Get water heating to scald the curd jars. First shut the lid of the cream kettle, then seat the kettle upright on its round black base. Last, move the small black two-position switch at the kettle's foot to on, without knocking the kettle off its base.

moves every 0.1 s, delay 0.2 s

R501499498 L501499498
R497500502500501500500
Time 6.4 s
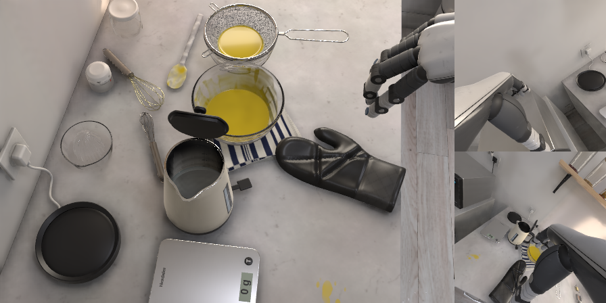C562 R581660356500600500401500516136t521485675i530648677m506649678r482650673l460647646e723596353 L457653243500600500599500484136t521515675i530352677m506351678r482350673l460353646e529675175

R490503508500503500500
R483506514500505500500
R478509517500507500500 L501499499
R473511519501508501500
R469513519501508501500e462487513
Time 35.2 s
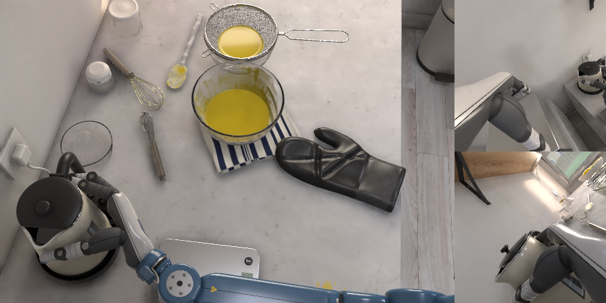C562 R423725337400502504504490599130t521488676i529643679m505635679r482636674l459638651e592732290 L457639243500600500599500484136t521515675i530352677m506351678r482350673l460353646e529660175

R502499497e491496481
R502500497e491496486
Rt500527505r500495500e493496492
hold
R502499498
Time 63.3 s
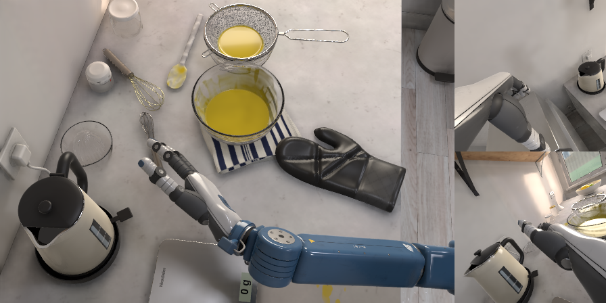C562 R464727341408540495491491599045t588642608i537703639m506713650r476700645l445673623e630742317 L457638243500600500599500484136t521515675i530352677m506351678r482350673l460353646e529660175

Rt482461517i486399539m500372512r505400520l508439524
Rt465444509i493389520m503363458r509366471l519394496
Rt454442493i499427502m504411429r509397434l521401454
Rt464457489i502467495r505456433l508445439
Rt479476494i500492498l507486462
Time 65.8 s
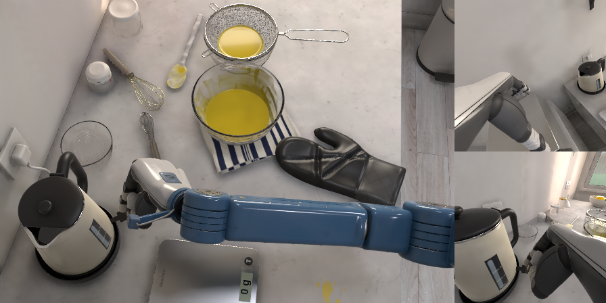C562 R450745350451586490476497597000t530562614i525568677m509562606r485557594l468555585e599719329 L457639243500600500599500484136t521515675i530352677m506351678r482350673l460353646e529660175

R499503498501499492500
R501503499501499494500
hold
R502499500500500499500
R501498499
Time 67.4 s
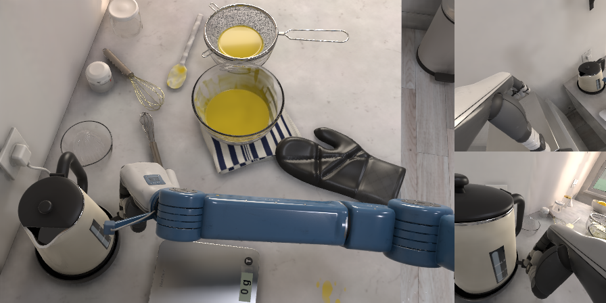C562 R450751350464593490473500596000t530562614i525568677m509562606r485557594l468555585e593716328 L457638243500600500599500484136t521515675i530352677m506351678r482350673l460353646e529660175

R501502499
Ri500501500
hold
hold
Ri499502501
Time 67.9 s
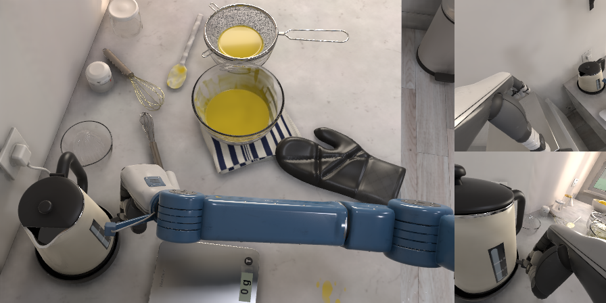C562 R450753350464593490473500596000t530562614i525565676m509562606r486557594l468555585e593716327 L457638243500600500599500484136t521515675i530352677m506351678r482350673l460353646e529660175

Rt500501500
R501499499
R500500499i500502501
R500500499
R499501499
hold
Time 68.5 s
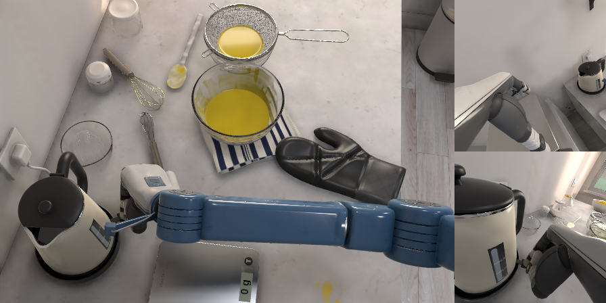C562 R450753350464593490473500596000t530563614i525567676m509562606r485557594l468555585e593716327 L457638243500600500599500484136t521515675i530352677m506351678r482350673l460353646e529660175

R500501499
Ri499503501
Ri499504501
hold
Ri499505502
R501497498
R502493498i499506502
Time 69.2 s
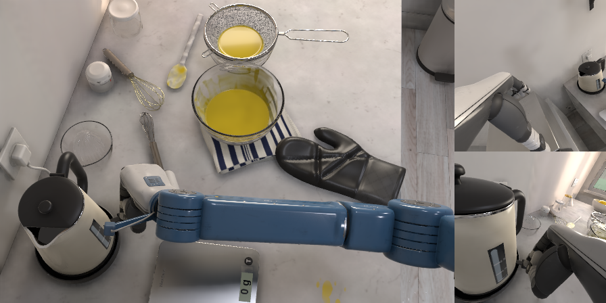C562 R449753350464593490473500596000t530562614i525565676m509562606r485557594l468555585e593716327 L457639243500600500599500484136t521515675i530352677m506351678r482350673l460353646e529660175

R502488498i499504501
R504483499i500499500
R506480499i500497499
R508478499
R510478499
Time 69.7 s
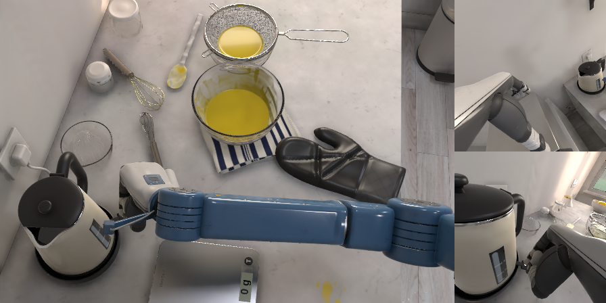C562 R451748350464593490473500596000t530563614i524570677m509562606r485557594l468555585e593715328 L457639243500600500599500484136t521515675i530352677m506351678r482350673l460353646e529660175

R511478499
R512480500
R511481500
R510484500e501495506
R509487499
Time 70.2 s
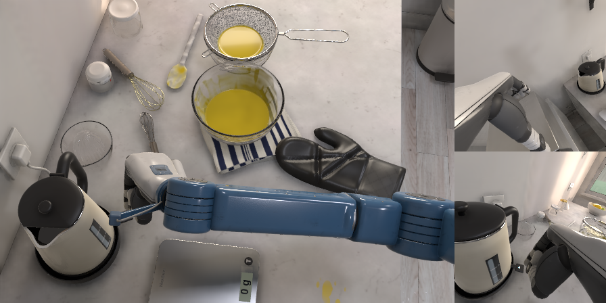C562 R455739350464593491473499596000t530563614i524568677m509562606r485557594l468555585e596715331 L457638243500600500599500484136t521515675i530352677m506351678r482350673l460353646e529660175

R506492499
R503496498
R501498499
hold
hold
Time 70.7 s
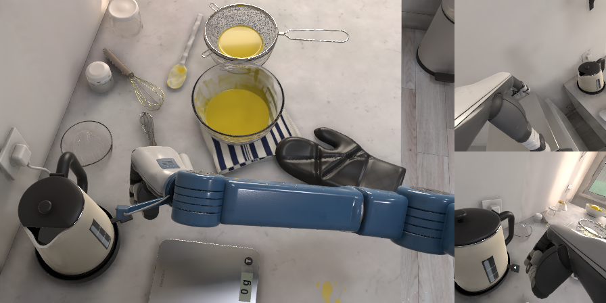C562 R458735351464593490473500596000t530563614i524568677m509562606r485557594l468555585e597714333 L457638243500600500599500484136t521515675i530352677m506351678r482350673l460353646e529660175

R507495498
R513490498
R520485498
R524482498
R530478497
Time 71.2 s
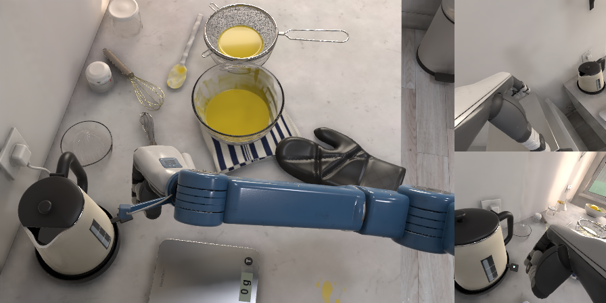C562 R461733350464593490473499596000t530563614i524568677m509562606r486557594l468555585e600715335 L457639243500600500599500484136t521515675i530352677m506351678r482350673l460353646e529660175

R533474496
R536471496e514498514
R536469496e513496515
R536467497
R534465497
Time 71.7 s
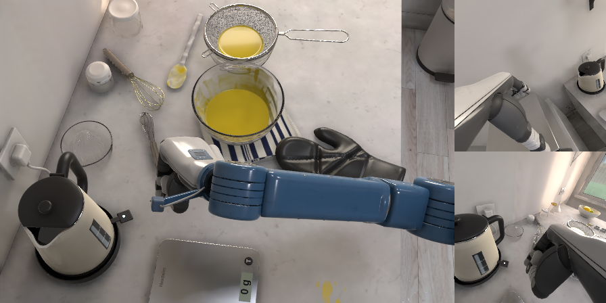C562 R476721349463592491474499596000t530563614i524568677m509562605r486557594l468555585e609716341 L457638243500600500599500484136t521515675i530352677m506351678r482350673l460353646e529660175

R532465497
R530466495
R527468495
R524471495e499491509
R519476496
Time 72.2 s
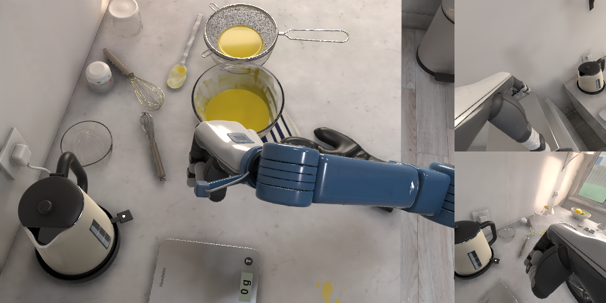C562 R492705348463592491474499596000t530563614i524568677m509562605r486557594l468555585e614714347 L457638243500600500599500484136t521515675i530352677m506351678r482350673l460353646e529660175

R513482497
R507489498
hold
hold
hold
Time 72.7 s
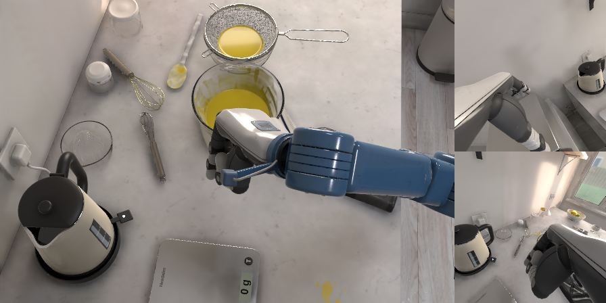C562 R499696347464593490473499596000t530563614i524568677m509562605r486557594l468555585e614712349 L457638243500600500599500484136t521515675i530352677m506351678r482350673l460353646e529660175

Rt500500503i500504501m500500501
Rt499498525i499524505m499501516r500499506l501499501
Rt495474554i500548506m498515545r499503536l501496520
Rt493442558i502562502m497555566r498531568l499514554
Rt493427536i503549498m498582554r497579570l492560566
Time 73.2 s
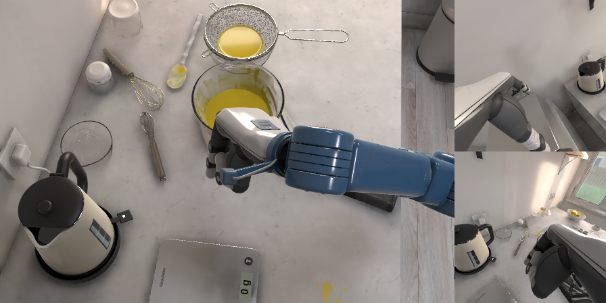C562 R499696347464593490473500596000t529563628i524582680m508561615r486556598l469555586e613712349 L457638243500600500599500484136t521515675i530352677m506351678r482350673l460353646e529660175

Rt497451511i506531495m499571526r498581542l491591540
Rt499475498i504517496r499555511l494576507
Rt500490497i503510497m500512499r500522498l499535492
Rr500513498l500512494
Rm500502500
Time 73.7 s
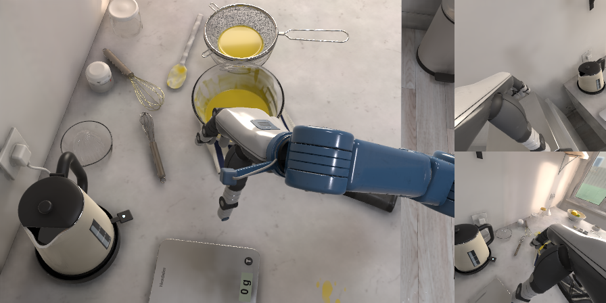C562 R499696347464593490473500596135t522489677i529645678m506647678r483639674l460640649e613712349 L457639243500600500599500484136t521515675i530352677m506351678r482350673l460353646e529660175

Rt500499500
hold
hold
hold
hold
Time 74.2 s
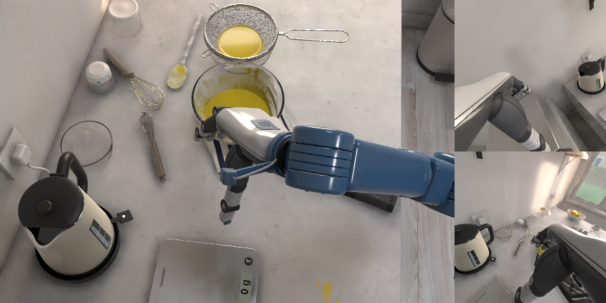C562 R499696347464593490473500596136t522484675i530648677m506649678r482649672l460647646e613712349 L457638243500600500599500484136t521515675i530352677m506351678r482350673l460353646e529660175

hold
hold
hold
hold
hold
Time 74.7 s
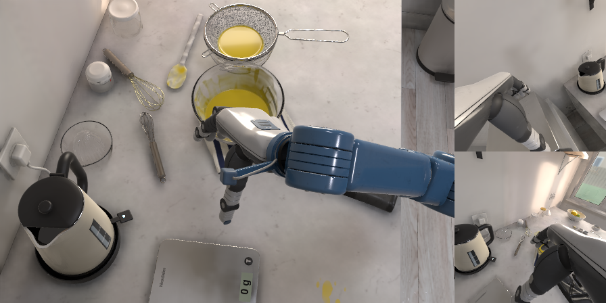C562 R499696347464593490473500596136t522484675i530648677m506649678r482649672l460647646e613712349 L457638243500600500599500484136t521515675i530352677m506351678r482350673l460353646e529660175

hold
hold
hold
hold
hold
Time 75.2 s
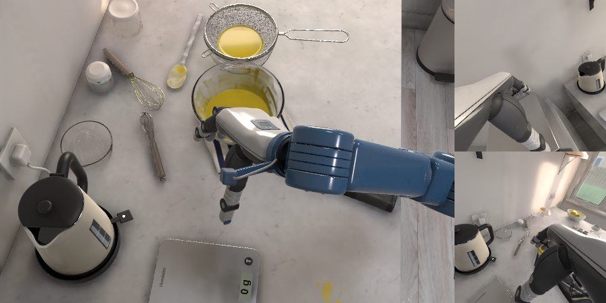C562 R499696347464593490473500596136t522484675i530648677m506649678r482649672l460647646e613712349 L457638243500600500599500484136t521515675i530352677m506351678r482350673l460353646e529660175

done
